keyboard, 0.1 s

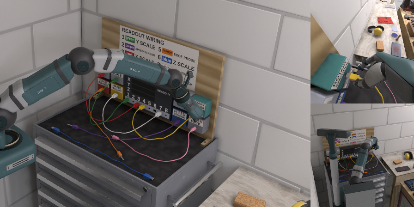R 221 971 1676, 8 78 63, 68 42 -60, 5, tips 17 23 126, 25 47 119, 5 40 64. Base. Camera 1118, 3 48 88, 100 -6 0

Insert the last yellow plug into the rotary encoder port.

> d1 w1 x5
